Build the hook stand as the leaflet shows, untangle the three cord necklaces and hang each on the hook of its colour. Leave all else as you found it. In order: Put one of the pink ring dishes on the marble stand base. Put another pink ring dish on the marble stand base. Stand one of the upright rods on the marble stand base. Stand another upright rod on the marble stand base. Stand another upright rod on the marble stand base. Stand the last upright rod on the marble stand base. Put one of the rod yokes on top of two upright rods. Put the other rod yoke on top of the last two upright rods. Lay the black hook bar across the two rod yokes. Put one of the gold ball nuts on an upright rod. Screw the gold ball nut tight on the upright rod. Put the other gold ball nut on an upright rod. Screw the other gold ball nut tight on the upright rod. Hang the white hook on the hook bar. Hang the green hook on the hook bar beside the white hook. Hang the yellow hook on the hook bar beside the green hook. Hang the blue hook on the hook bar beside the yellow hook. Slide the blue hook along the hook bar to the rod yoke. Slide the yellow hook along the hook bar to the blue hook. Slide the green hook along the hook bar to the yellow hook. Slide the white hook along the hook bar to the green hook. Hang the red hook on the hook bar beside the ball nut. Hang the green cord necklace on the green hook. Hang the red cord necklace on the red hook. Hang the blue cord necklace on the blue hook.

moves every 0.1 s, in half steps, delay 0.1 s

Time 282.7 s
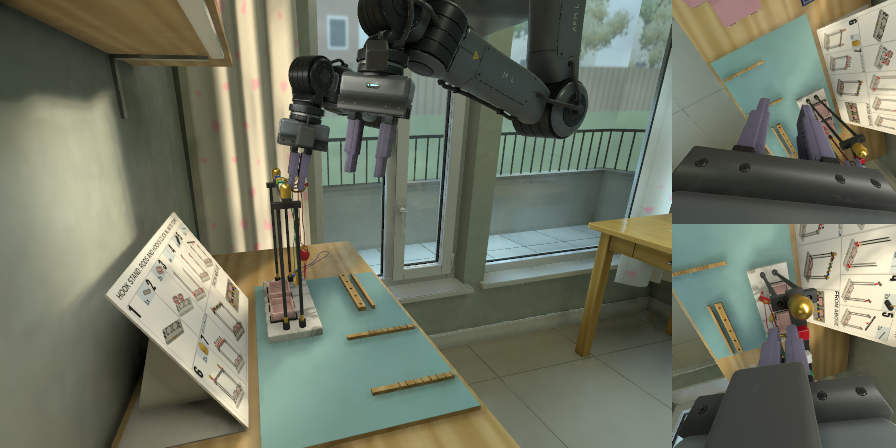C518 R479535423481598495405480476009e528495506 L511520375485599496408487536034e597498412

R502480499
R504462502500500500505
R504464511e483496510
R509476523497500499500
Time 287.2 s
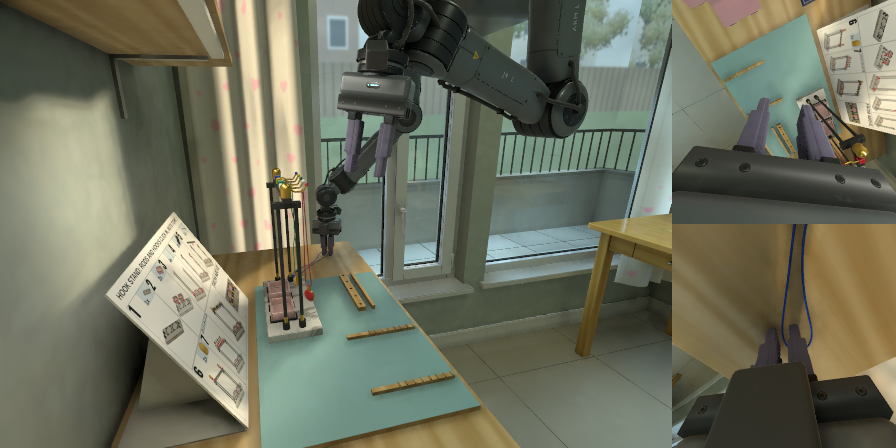C518 R491618537500600500403500526014e555499532 L511520375485599496408487536034e597498412

hold
hold
hold
hold
R503480498
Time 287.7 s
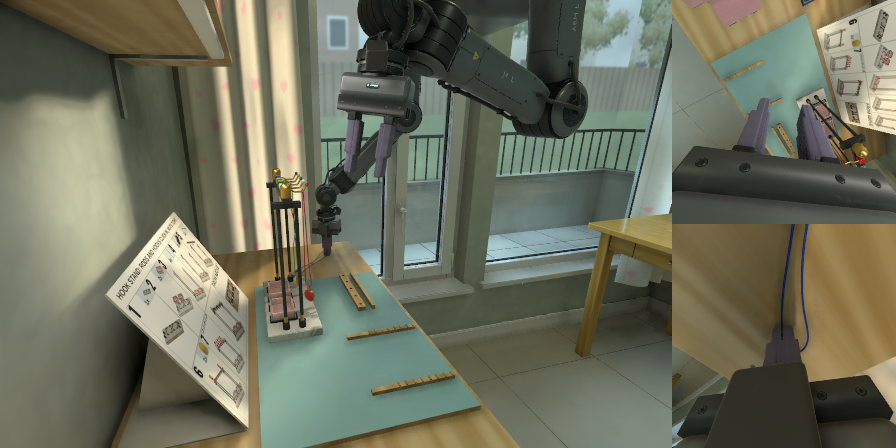C518 R491618537500600500403500526000e555499532 L511520375485599496408487536034e597498412

R500454493
R492434482500500504500
R479422468498500508500e553496480
R475412452497500511500
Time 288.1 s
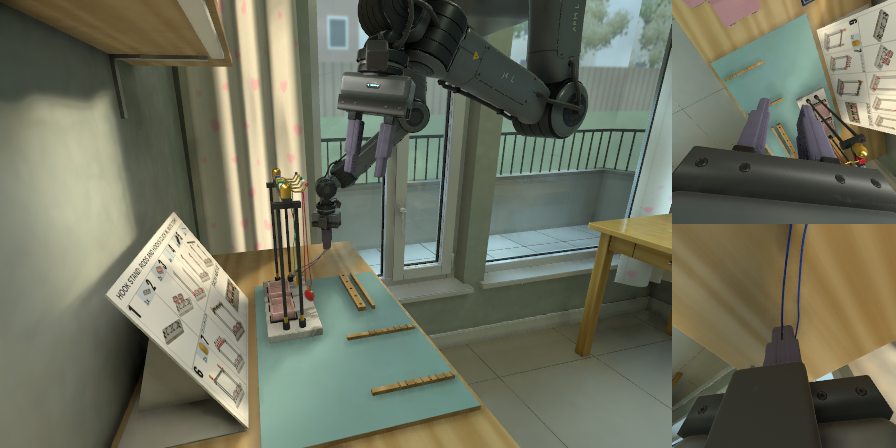C518 R490607534498600500403498526000e565499530 L511520375485599496408487536034e597498412

R468406445496500514500
R464408438496500514500
R460412431496500514500
R456420421496500514500
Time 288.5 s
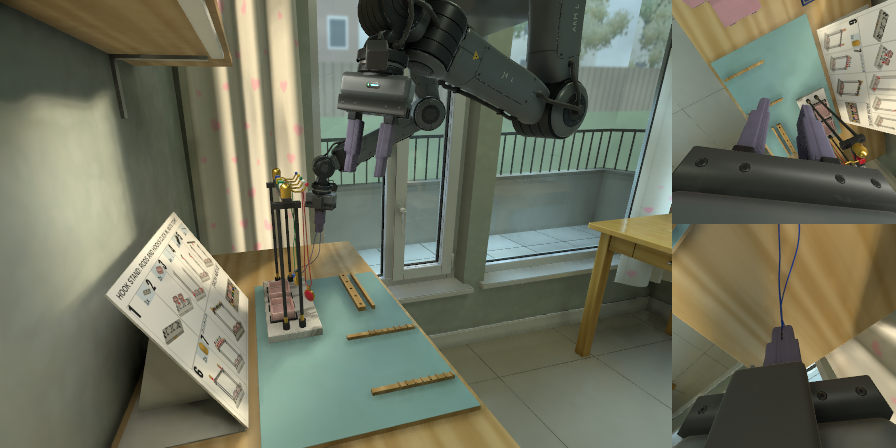C518 R481585520487599497404488526000e573498527 L511520375485599496408487536034e597498412

R452428417496500514500
R452434417495500512500
R454436420495500512500
R461438433497500511500
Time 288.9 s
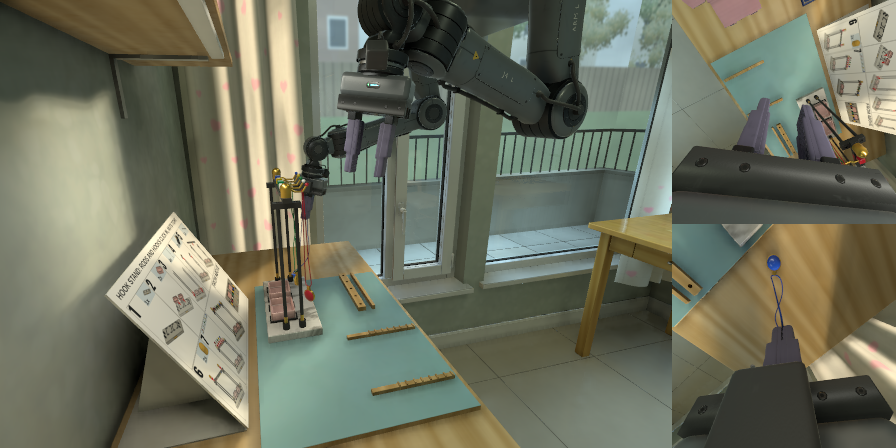C518 R472572504479598495405481526000e569498527 L511520375485599496408487536034e597498412

R471438450497500511500
R481428467497500511500
R491422480498500508500
R494432490499500505500
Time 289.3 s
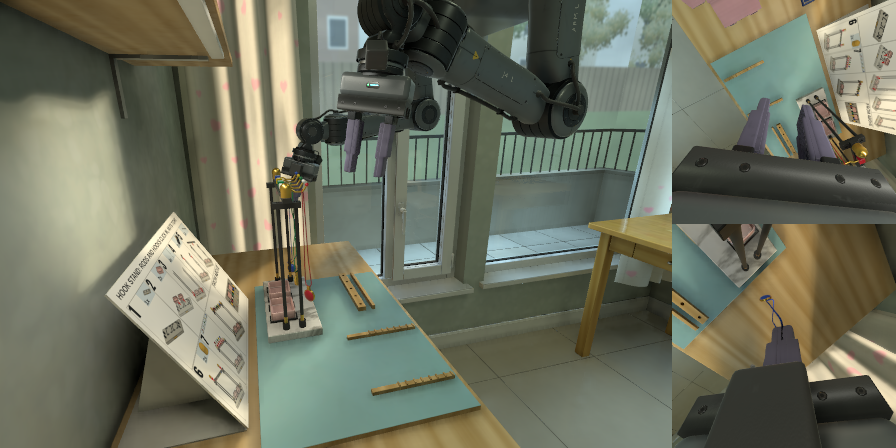C518 R467557494471595493407473527000e567499531 L511520375485599496408487536034e597498412

R496450493498500504500
R498472497499500503500
hold
hold
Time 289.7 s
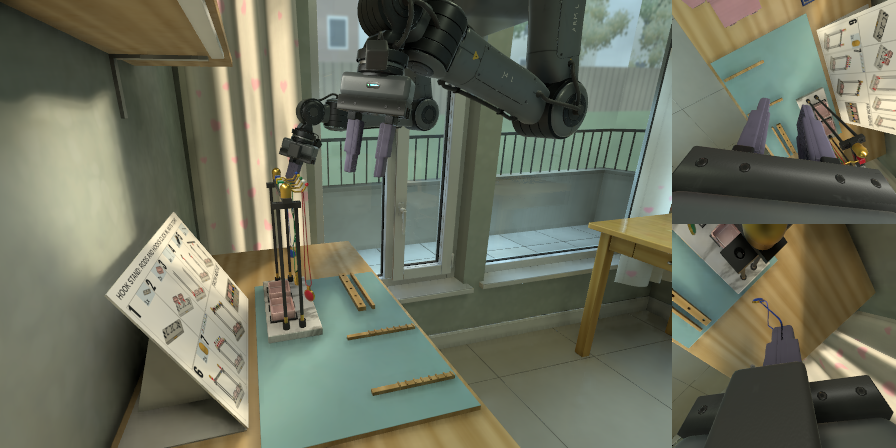C518 R466547493468594493408471527000e566498533 L511520375485599496408487536034e597498412

hold
hold
hold
hold
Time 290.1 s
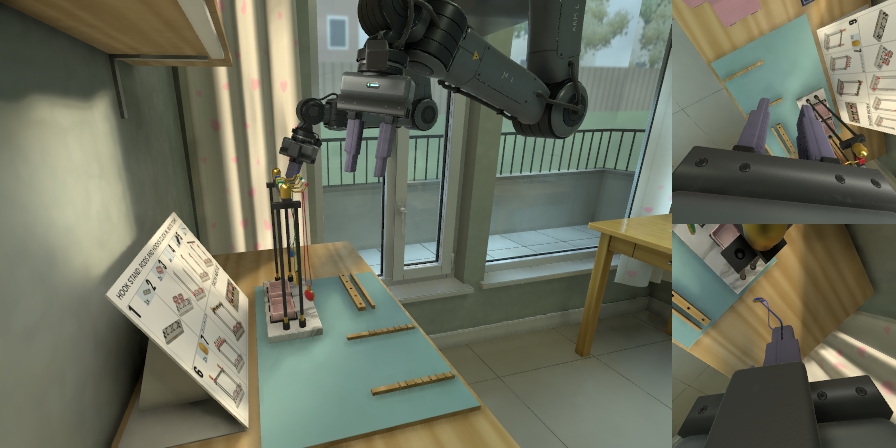C518 R466547493468594492408471527000e566498533 L511520375485599496408487536034e597498412

R498502501
hold
hold
hold
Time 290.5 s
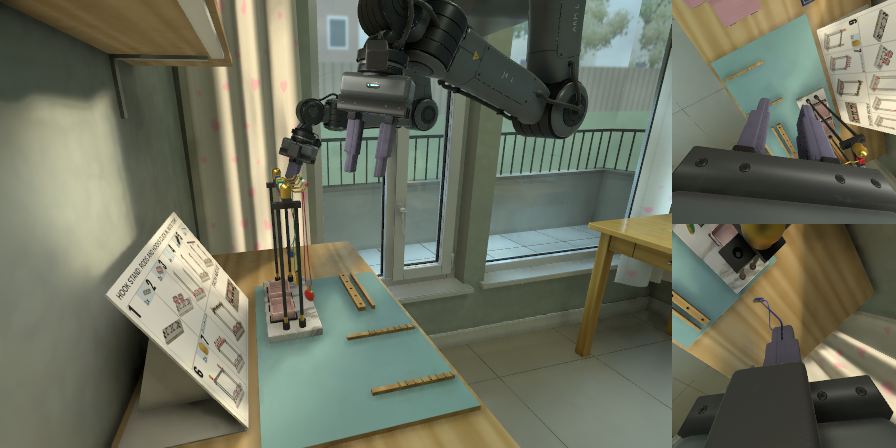C518 R466548493468594492408471527000e566498533 L511520375485599496408487536034e597498412

hold
hold
hold
R507494492
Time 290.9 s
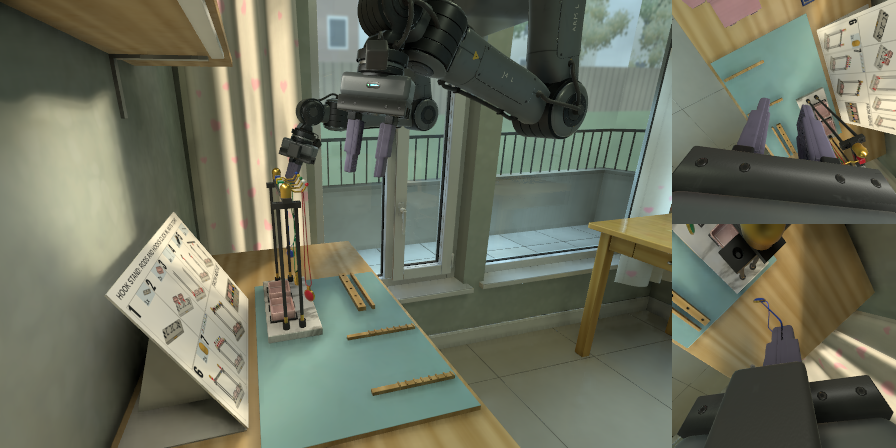C518 R466548493468594492408471527000e566498533 L511520375485599496408487536034e597498412

R515486482500498500500
R523480473502492503500
R527476463505484504500
R531472454507472508500
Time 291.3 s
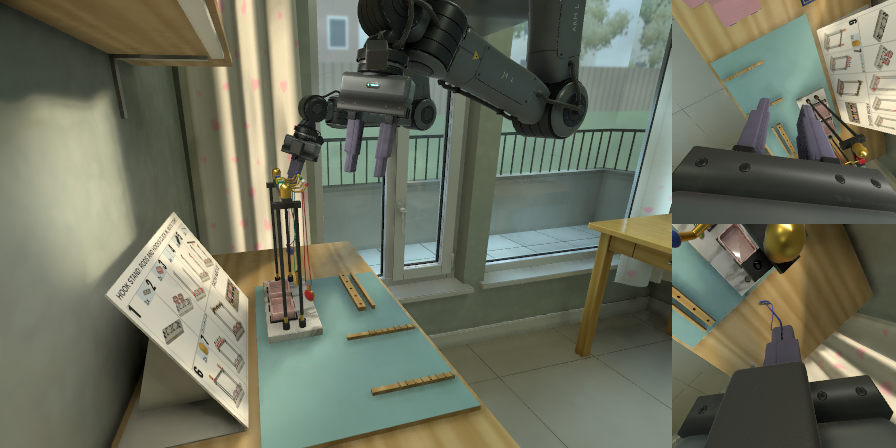C518 R470543487467594492407469520000e564497541 L511520375485599496408487536034e597498412

R532466447510464510500
R531464445513462511500
R527466447512462509500
R521470448510468506500
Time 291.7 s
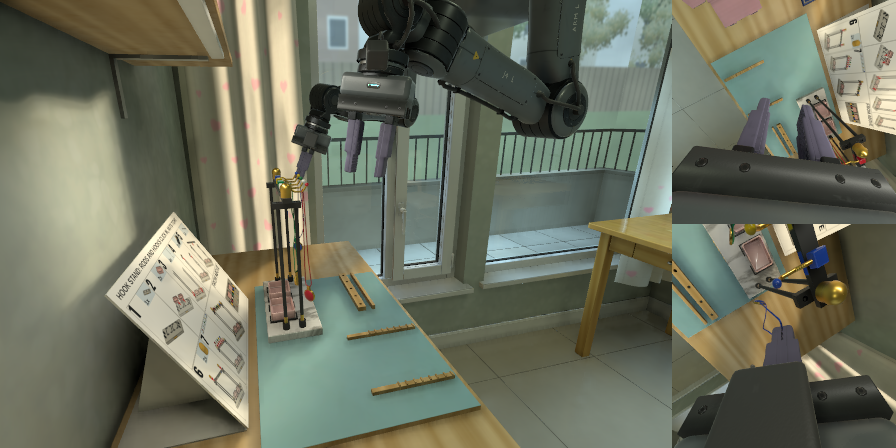C518 R477536476462592491408461492000e549494555 L511520375484599496408487536034e597498412

R513472451508476502500
R500476456506486499500
R492482463505492493500
R482488473503496489500e502520436
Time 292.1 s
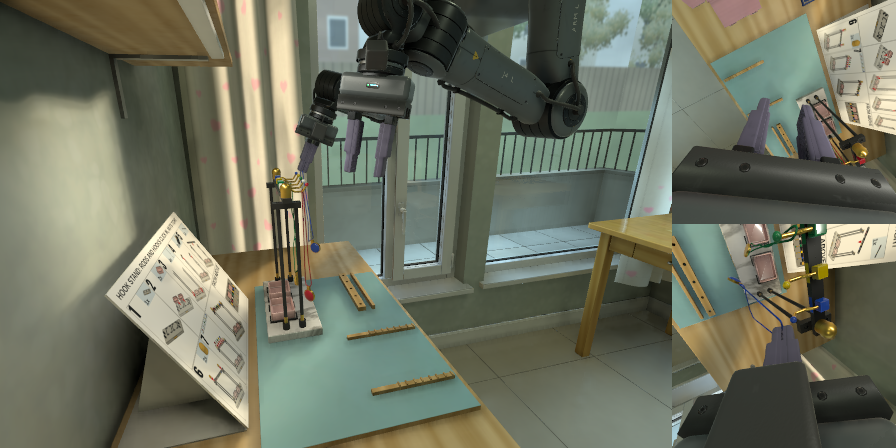C518 R478531467463592491410462479000e542496548 L511520375485599496408487536034e597498412

R477494481503498489500e503516438
R475496489503500489500
R477498492504500491500
R480500493503500494500
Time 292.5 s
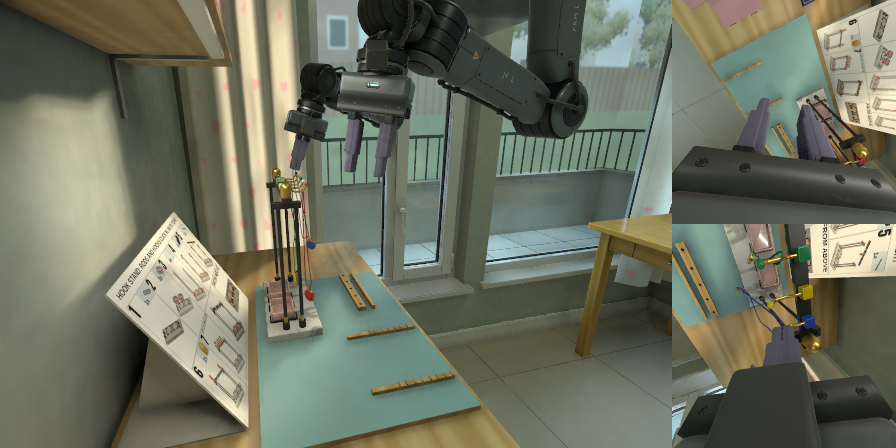C518 R473530463471596493407470477000e543498536 L511520375485599496408487536034e597498412

R478502494
R485510497501500495500
R495518499501500490500
R499520498501500490500
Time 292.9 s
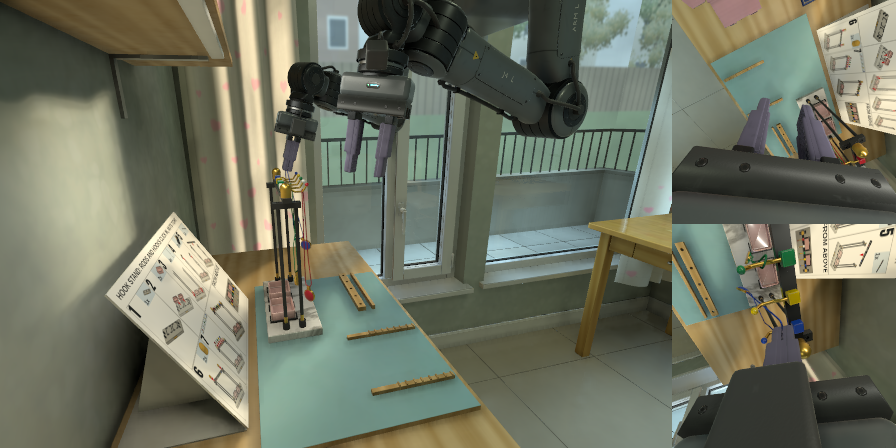C518 R469532462476597494406475476000e543499529 L511520375485599496408487536034e597498412

R503518501502500492500
R501510502
R500504500
hold
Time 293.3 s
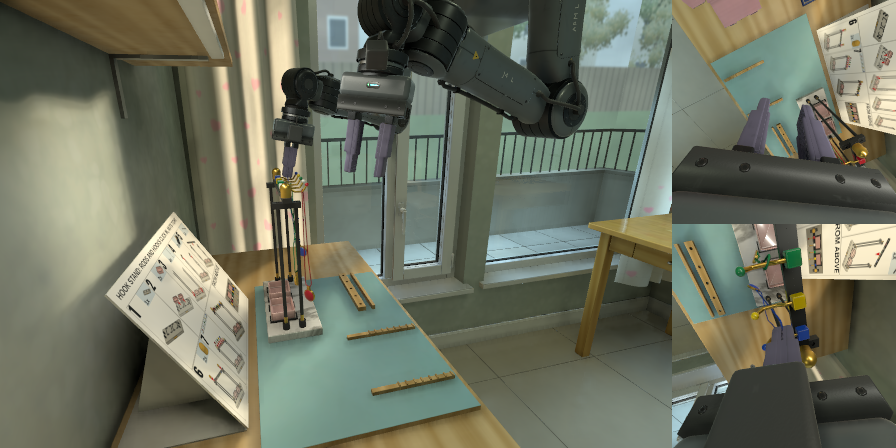C518 R470535462481598495405480476000e543499527 L511520375485599496408487536034e597498412

hold
R500500500500500500510
R500500500500500500509
hold
